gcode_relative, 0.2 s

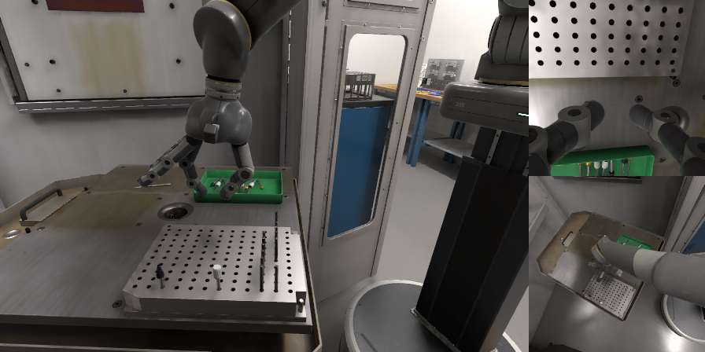R 706 -119 116, 14 -7 -99, 88 -44 16, 23, tips 0 -24 176, 30 122 160, 0 22 178, -30 125 157. Base. Camera 806 362 359, -36 -84 -41, -92 40 0

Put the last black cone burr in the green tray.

G91 G1 X30.6 Y34.9 Z2.8 A7.6 B-2.5 C1.2 S23.5
M100 (index) 0.0 0.9 -0.9
